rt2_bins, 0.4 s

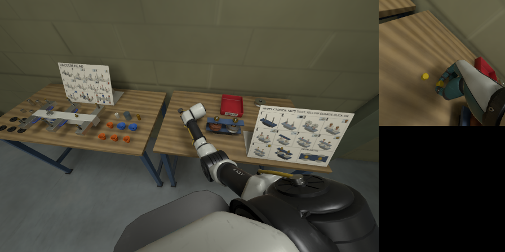R 612 -301 18, 0 0 -100, 88 -48 0, 5, tips 16 32 124, 16 60 125, 7 45 62, -10 43 55, -22 42 51. Base. Head -22 50. Camera 64 -32 692, 59 -24 -77, -37 -93 0

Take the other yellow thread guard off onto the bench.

0 127 128 125 128 128 128 255 128 128 128 128 128 128 128 128 128 128 128 128 128 128 128 128 128 128 128 128
